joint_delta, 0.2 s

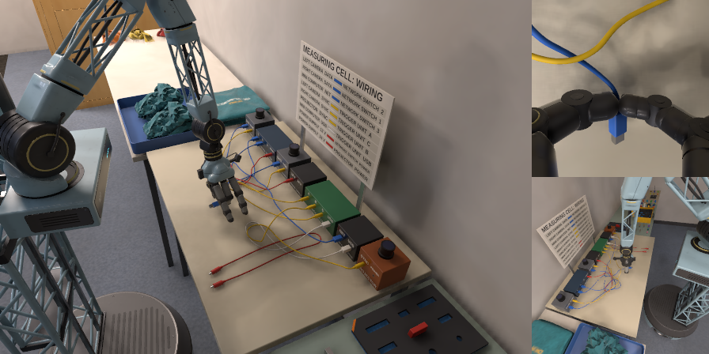R joints -38 45 -15 131 2 5 92, 499 142 29, 7 -17 -98, 39 -90 18, 0, tips 0 -13 158, 30 97 175, 0 8 160, -30 103 173. Torso joints 607. Base. Camera 413 -843 909, 19 76 -62, 97 -23 1

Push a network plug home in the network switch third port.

R450517467499508496516500t500506497i500499500m500489494r500505496 B500500500
